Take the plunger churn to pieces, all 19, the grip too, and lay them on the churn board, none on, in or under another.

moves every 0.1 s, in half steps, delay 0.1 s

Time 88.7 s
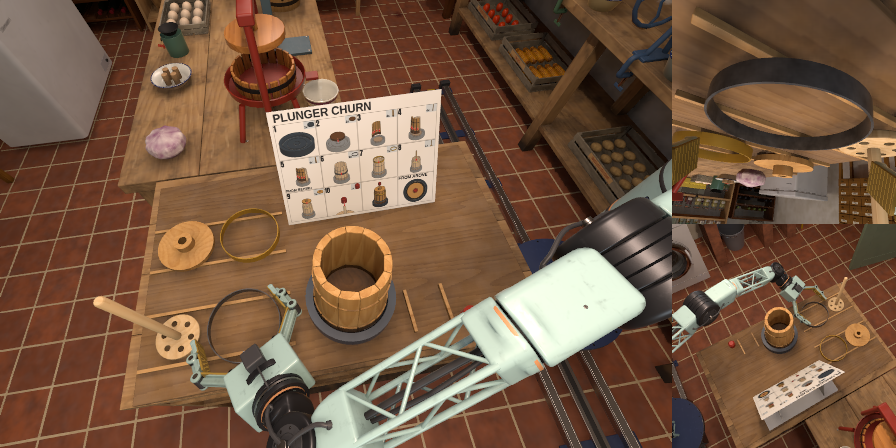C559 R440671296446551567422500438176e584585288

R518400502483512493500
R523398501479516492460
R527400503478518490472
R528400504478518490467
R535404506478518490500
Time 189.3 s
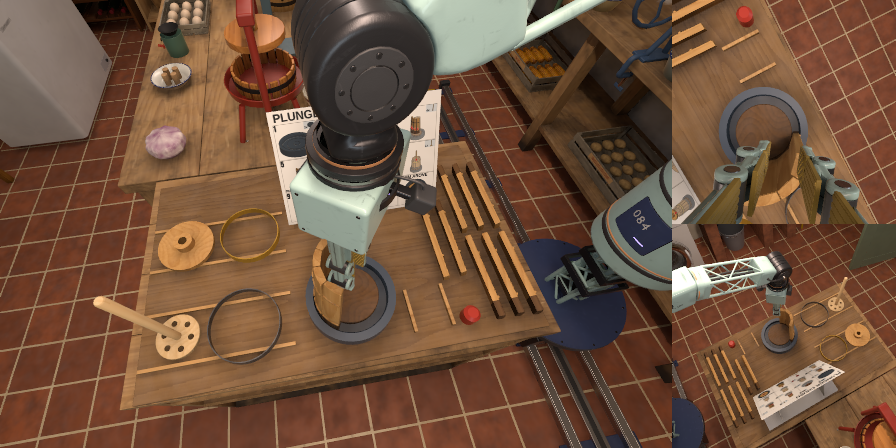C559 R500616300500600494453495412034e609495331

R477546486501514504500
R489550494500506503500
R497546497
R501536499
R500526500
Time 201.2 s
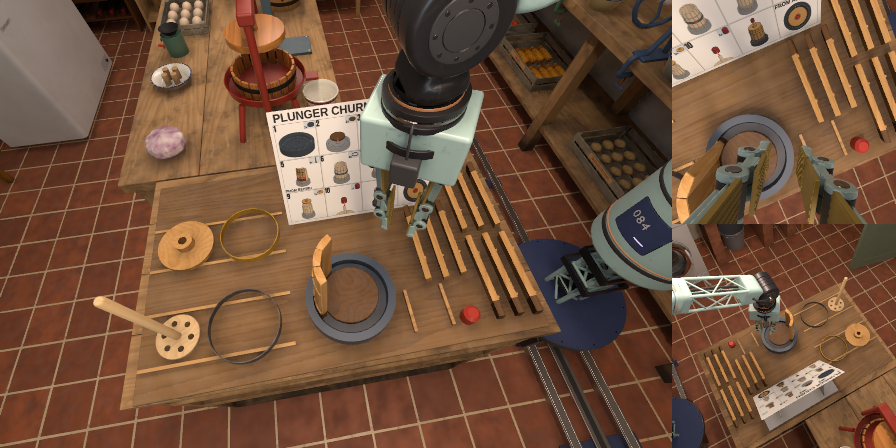C559 R522615322505600501592496460032e623479341

R397506487502520509500
R397514487502518511500
R403520488502518511503
R413528490502516511503
R441542494500510508503
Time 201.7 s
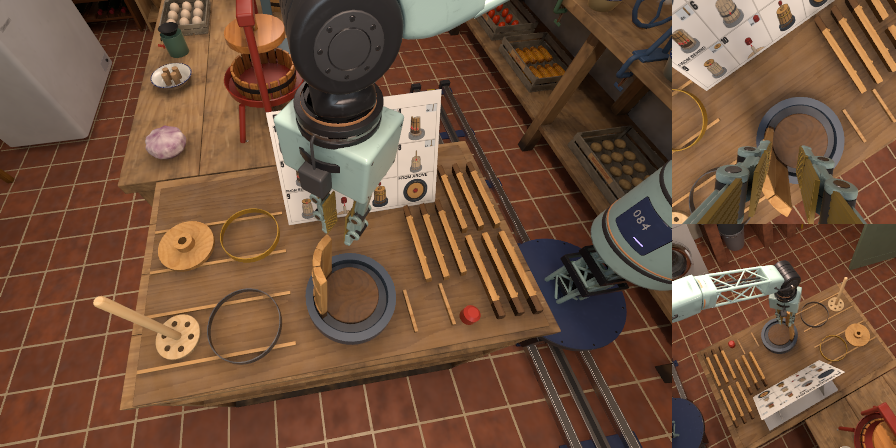C559 R496617319500600503583502444034e608494338

R472548496500504508495
R490550501
R497546500
R500538500
R500526500
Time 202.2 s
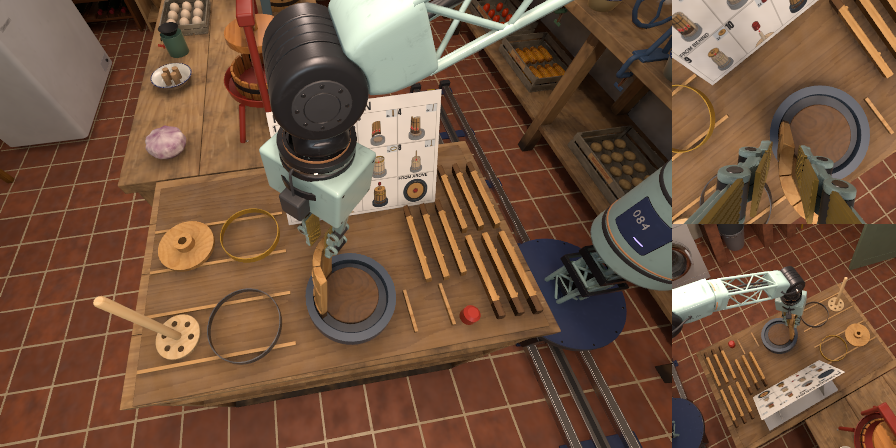C559 R490628318497600503581504442030e601502336

R500514500
R500506500500500500500
hold
hold
R500500500500500500470
hold
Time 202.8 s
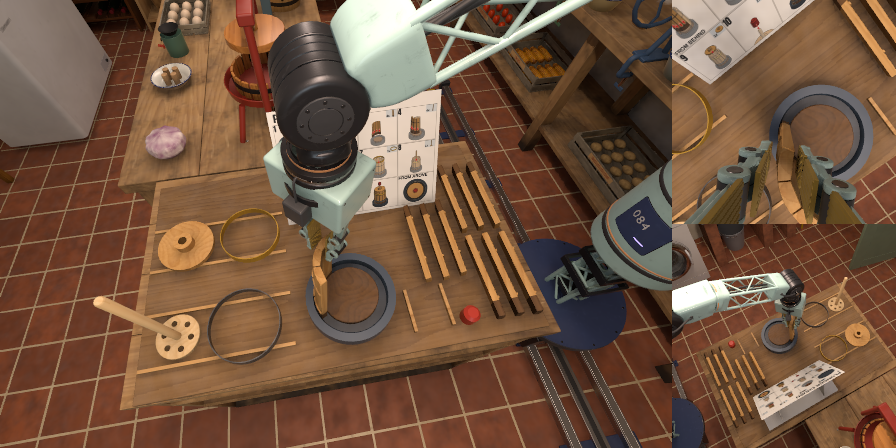C559 R490631318496600503581505442030e601503336

hold
hold
hold
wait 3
R500496500
R500492500
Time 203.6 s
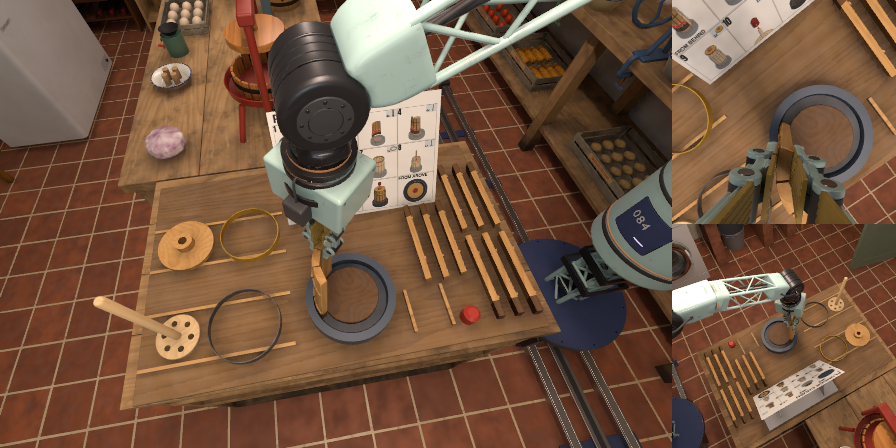C559 R490631318497600503581505442015e601503336

R500486500
R500484500
R500482500
R500480500
R500482500
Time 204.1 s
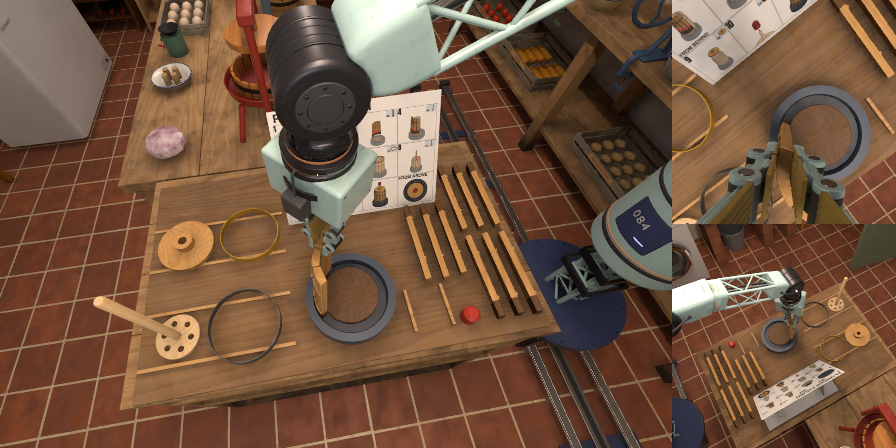C559 R490627318496600503581505442015e602502336

R500484500
R501486501
R501488501
hold
hold
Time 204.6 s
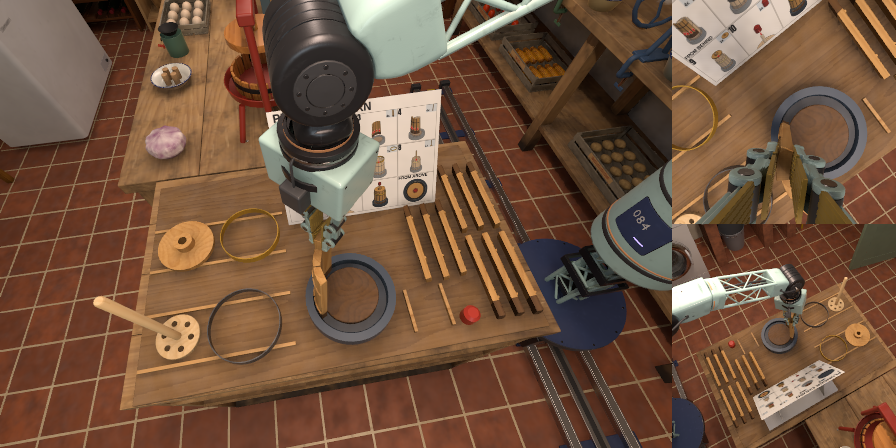C559 R490623319496600503581505442015e603500337

hold
hold
R499484499
R503468497500502500500
R525460491500510500500
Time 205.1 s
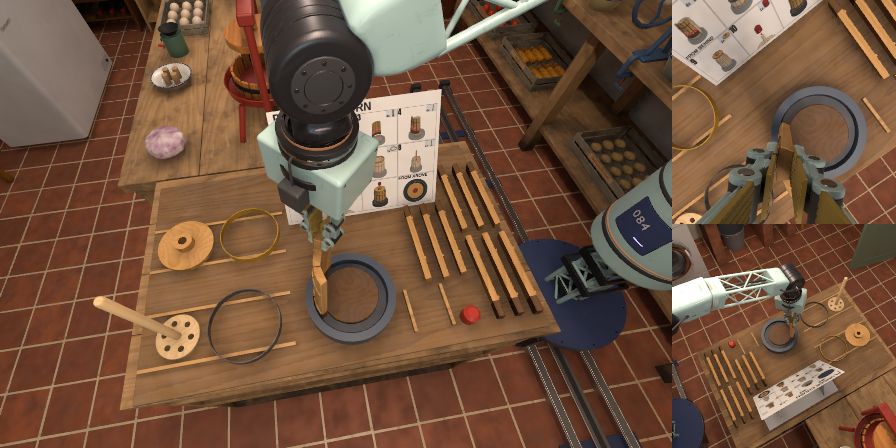C559 R490622318496600503581505441015e603500337

R548466484500522500500
R565474477500530500500
R571486477500534500500
R560496486500536497500
R545498497500536497500
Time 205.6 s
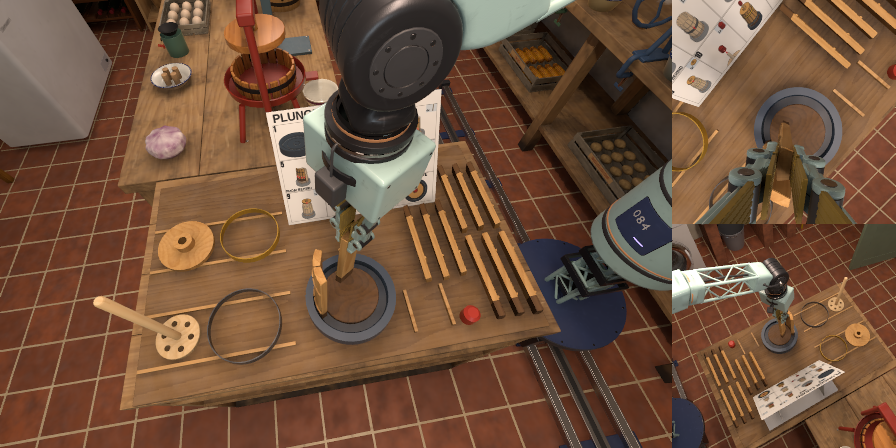C559 R502615314495600503567506426015e614488335

R534500505500536500500
R529502509501536501500
R523500511501536501500
R519500512501534501500
R519502515503534503500
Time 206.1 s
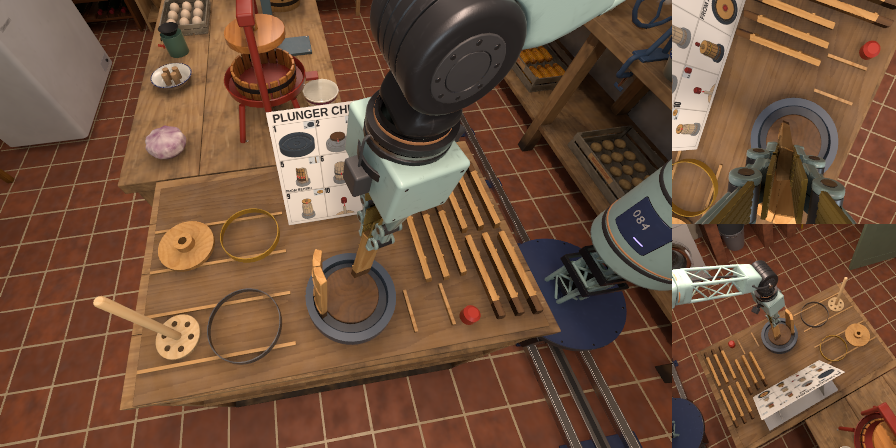C559 R512615315495600506535507407015e621481335

R519502515503536503500
R518502514503536503500
R518500514503536503500
R520500514503536503500
R520500514503536503500
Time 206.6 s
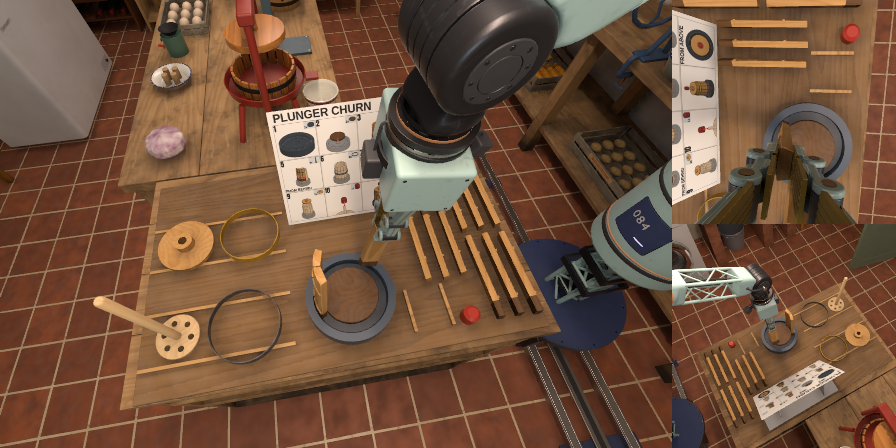C559 R517616319494599509505510401015e625478335

R518500514503534503500
R518502514503534503500
R519502515503536503500
R519500515503536503500
R519502515503536503500
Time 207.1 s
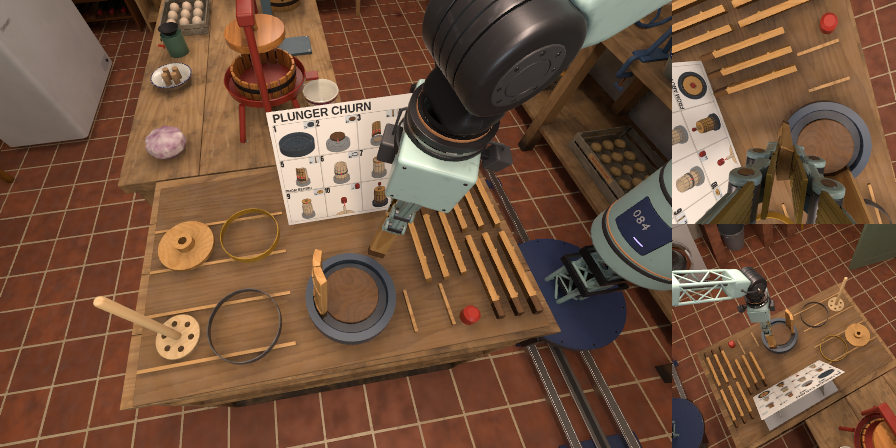C559 R522616323494599513471511405015e628475336

R520502514503536503500
R520502514504534504500
R519502515504534504500
R518504514504536504500
R516508515504536504500
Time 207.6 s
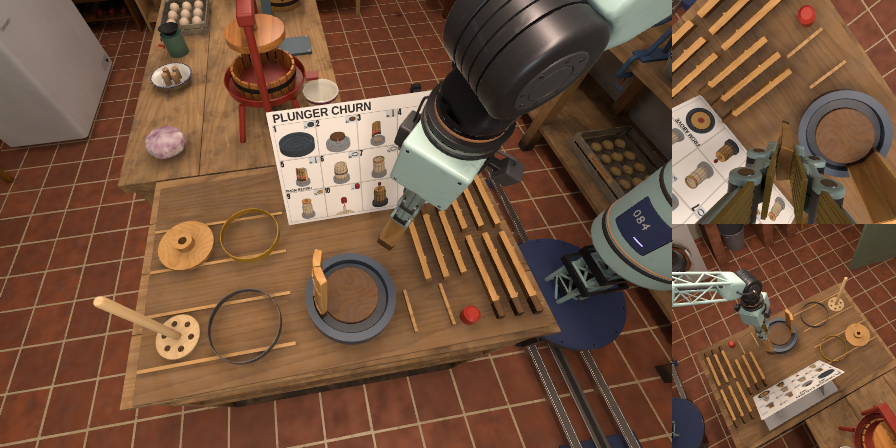C559 R528617327494598518438510422015e631473336

R518510517507534507500
R518510517508532509500
R517514519511532509500
R516520521514532509500
R514524522515532511500
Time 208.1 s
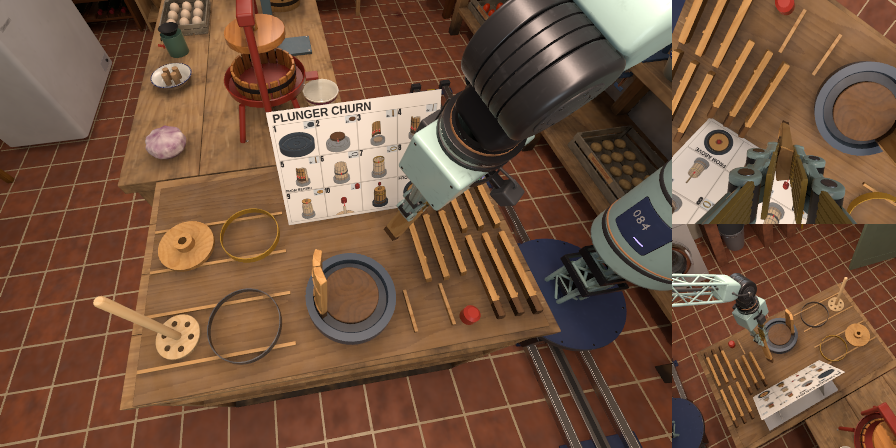C559 R532621332493596526416509446015e632472335

R514524522516530512500
R514528522519528512500
R515532519520526514500
R513538521522526515500
R513542521522526513500
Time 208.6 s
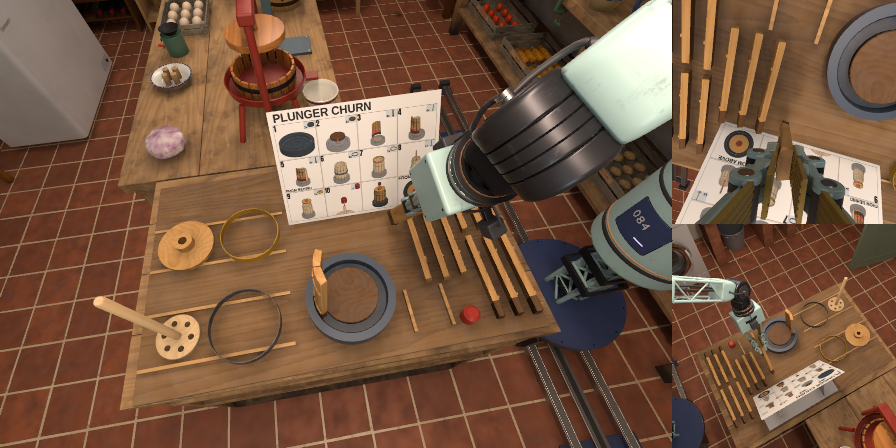C559 R536627337492591540405505470015e630475330

R509550510515518508500
R506554497508508503500
R504552483501500499500
R503550468495496494500
R507548454488494489500
